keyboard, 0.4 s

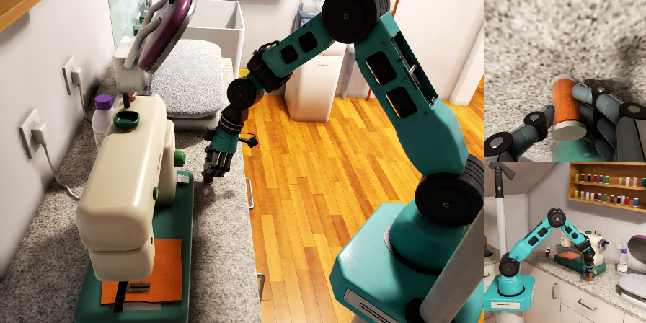R -41 617 767, -35 93 -14, 37 0 -93, 14, tips 0 -14 120, 19 13 122, 0 15 123, -19 13 122. Camera 660, 4 61 79, 100 -7 0

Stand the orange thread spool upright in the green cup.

> r36 x14 thumb 0 -1 1 index 0 -1 0 middle 0 -1 -1 ring 0 -1 0
